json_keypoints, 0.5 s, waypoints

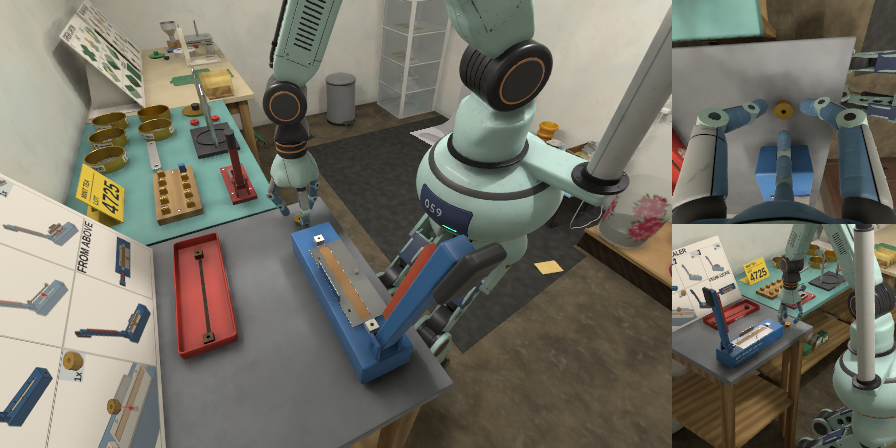R 336 -159 37, 0 0 -100, -72 69 0, 43, tips 0 -30 147, 26 15 147, -26 15 147. Base. Camera 586 342 498, -42 -61 -67, -81 58 -2
{"arm": {"points": [335.8, -158.8, 156.7, 358.8, -181.0, 36.8, 312.9, -137.4, 36.6], "thumb": [0.0, -29.6, 146.8], "index": [25.7, 14.8, 147.1], "middle": [-25.8, 15.0, 146.9]}, "base": [0.0, 0.0, 0.000]}

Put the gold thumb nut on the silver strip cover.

{"arm": {"points": [336.6, -159.1, 134.7, 359.0, -181.7, 14.7, 314.1, -137.2, 14.6], "thumb": [0.0, -29.0, 146.9], "index": [25.8, 14.7, 147.0], "middle": [-25.8, 15.1, 146.9]}, "base": [-0.1, 0.1, 0.000]}
